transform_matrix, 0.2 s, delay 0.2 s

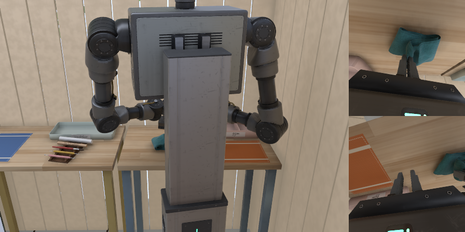R 337 -159 884, 22 0 -97, 17 98 4, 20. L 423 -9 863, 42 -5 -91, 28 96 8, 4. Base. Camera -1002 225 1600, 90 -16 -40, -18 -98 0
right matrix: -0.960 0.169 0.223 0.337 0.174 0.985 0.003 -0.159 -0.220 0.041 -0.975 0.884; gripper: 0.020
left matrix: -0.861 0.284 0.422 0.423 0.289 0.956 -0.053 -0.009 -0.418 0.076 -0.905 0.863; gripper: 0.004
base: 0.000 0.000 0.000

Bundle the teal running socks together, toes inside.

right matrix: -0.960 0.169 0.223 0.337 0.174 0.985 0.003 -0.159 -0.219 0.042 -0.975 0.884
left matrix: -0.859 0.293 0.420 0.424 0.294 0.954 -0.064 -0.034 -0.419 0.069 -0.905 0.843; gripper: 0.030
